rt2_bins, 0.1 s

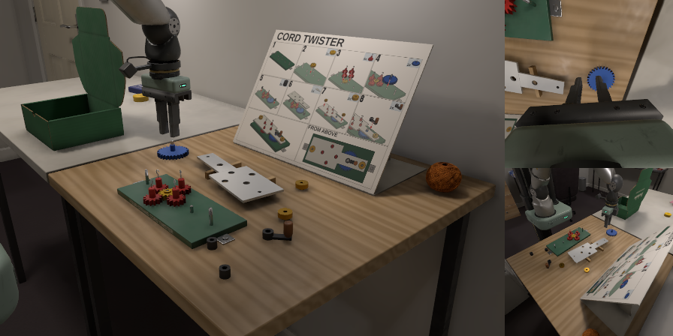R 530 149 75, -1 0 -100, -17 99 0, 26. Camera 49 -727 383, 59 72 -38, 77 -64 -2

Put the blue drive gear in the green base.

0 133 134 127 127 127 128 196
